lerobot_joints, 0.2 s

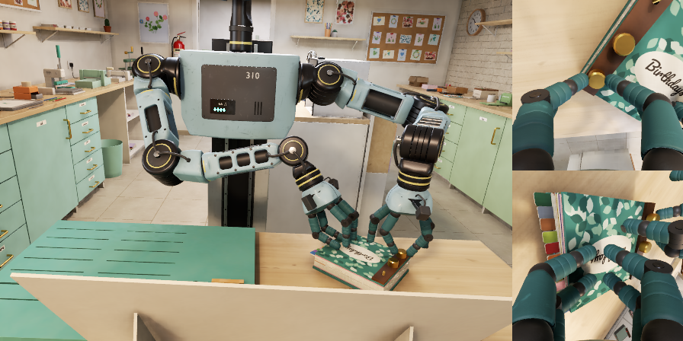R joints 44 -10 -76 87 21 -70 33, 395 248 53, 39 51 -77, 47 61 64, 7, tips 19 -9 129, 19 14 131, -19 14 131, -19 -9 129. L joints 35 74 -41 111 -104 90 -67, 418 362 60, 0 -1 -100, -13 -99 1, 16, tips 18 15 131, 19 -17 132, -19 -56 131, -19 56 131. Torso joints 684. Base. Camera 1062 40 441, -94 2 -33, 0 100 4
{"right_j1.pos": 44.3, "right_j2.pos": -10.0, "right_j3.pos": -76.1, "right_j4.pos": 86.8, "right_j5.pos": 20.7, "right_j6.pos": -70.4, "right_j7.pos": 33.3, "right_grip.pos": 6, "right_thumb_x.pos": 18.5, "right_thumb_y.pos": -8.6, "right_thumb_z.pos": 128.9, "right_index_x.pos": 18.6, "right_index_y.pos": 14.1, "right_index_z.pos": 130.6, "right_middle_x.pos": -18.6, "right_middle_y.pos": 14.3, "right_middle_z.pos": 130.8, "right_ring_x.pos": -18.6, "right_ring_y.pos": -8.7, "right_ring_z.pos": 128.6, "left_j1.pos": 35.3, "left_j2.pos": 73.8, "left_j3.pos": -41.3, "left_j4.pos": 110.7, "left_j5.pos": -103.7, "left_j6.pos": 90.2, "left_j7.pos": -66.8, "left_grip.pos": 14, "left_thumb_x.pos": 18.3, "left_thumb_y.pos": 14.9, "left_thumb_z.pos": 130.6, "left_index_x.pos": 18.6, "left_index_y.pos": -17.0, "left_index_z.pos": 131.6, "left_middle_x.pos": -18.6, "left_middle_y.pos": -56.0, "left_middle_z.pos": 130.7, "left_ring_x.pos": -18.6, "left_ring_y.pos": 56.1, "left_ring_z.pos": 131.0, "t1.pos": 684.1, "forward.pos": 0.0, "left.pos": 0.0, "turn_left.pos": 0.0}

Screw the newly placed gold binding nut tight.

{"right_j1.pos": 44.2, "right_j2.pos": -10.0, "right_j3.pos": -76.3, "right_j4.pos": 86.4, "right_j5.pos": 20.5, "right_j6.pos": -70.1, "right_j7.pos": 33.4, "right_grip.pos": 11, "right_thumb_x.pos": 18.6, "right_thumb_y.pos": -14.6, "right_thumb_z.pos": 131.3, "right_index_x.pos": 18.6, "right_index_y.pos": 13.6, "right_index_z.pos": 130.7, "right_middle_x.pos": -18.6, "right_middle_y.pos": 14.4, "right_middle_z.pos": 130.8, "right_ring_x.pos": -18.6, "right_ring_y.pos": -13.6, "right_ring_z.pos": 130.4, "left_j1.pos": 36.5, "left_j2.pos": 74.1, "left_j3.pos": -42.3, "left_j4.pos": 109.0, "left_j5.pos": -103.3, "left_j6.pos": 90.0, "left_j7.pos": -95.9, "left_grip.pos": 0, "left_thumb_x.pos": 18.2, "left_thumb_y.pos": 10.5, "left_thumb_z.pos": 129.2, "left_index_x.pos": 18.6, "left_index_y.pos": -10.4, "left_index_z.pos": 129.6, "left_middle_x.pos": -18.6, "left_middle_y.pos": -56.5, "left_middle_z.pos": 130.6, "left_ring_x.pos": -18.6, "left_ring_y.pos": 56.3, "left_ring_z.pos": 130.9, "t1.pos": 683.8, "forward.pos": 0.1, "left.pos": 0.1, "turn_left.pos": 0.0}
